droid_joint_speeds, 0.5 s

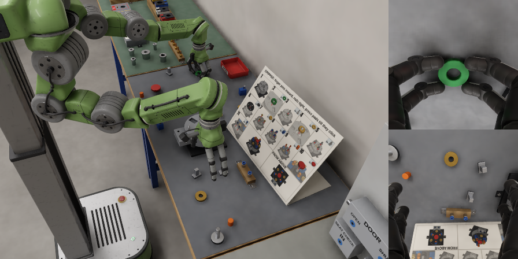R joints 31 -22 93 46 111 158 -13, 424 -399 188, 0 0 -100, -7 100 0, 126, tips 18 -74 147, 18 74 147, -18 74 147, -18 -74 147. L joints 8 44 15 22 151 96 -108, 654 273 1, 0 0 -100, 33 -94 0, 23, tips 18 20 130, 18 -19 131, -18 -18 131, -18 19 131. Torso joints 788. Base. Camera 135 -1057 1012, 25 67 -70, 94 -35 -1

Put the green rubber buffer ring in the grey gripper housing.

[0.00, 0.00, 0.00, 0.00, 0.00, 0.00, 0.00, 0.00, 0.000, 0.000, 0.000, 0.000, 0.000, 0.000, 0.000, 0.000, 0.000, 0.000, 0.000, 0.000, -0.03, -0.16, 0.23, 0.07, -0.08, 0.19, -0.05, 0.94, 0.000, 0.002, 0.001, 0.000, 0.000, 0.000, 0.000, 0.000, 0.000, 0.000, 0.000, 0.000, 0.000, 0.000, 0.000, 0.000]
